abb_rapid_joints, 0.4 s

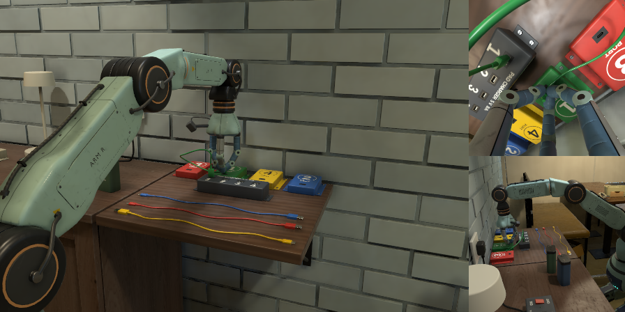R joints 14 35 47 1 88 -16, 608 -142 842, -6 -2 -100, 100 5 -7, 1, tips 0 -10 146, 7 4 145, -3 6 145. Torso joints 31. Base. Camera -417 -411 1159, 94 22 -26, 23 -97 1
MoveAbsJ [13.6,35.2,46.8,1.3,87.8,-16.0], vmax, fine, tool0;
g_MoveTo 1.0;
Set_thumb [0.0,-10.4,146.3];
Set_index [7.1,4.2,145.4];
Set_middle [-3.1,6.2,145.3];
Set_torso [31.0];
Set_base [0.0,0.0,0.0];

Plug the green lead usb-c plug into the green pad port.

MoveAbsJ [13.8,34.6,44.4,1.3,90.8,-16.1], vmax, fine, tool0;
g_MoveTo 16.0;
Set_thumb [0.0,-17.5,146.6];
Set_index [14.9,8.6,146.5];
Set_middle [-15.0,8.8,146.4];
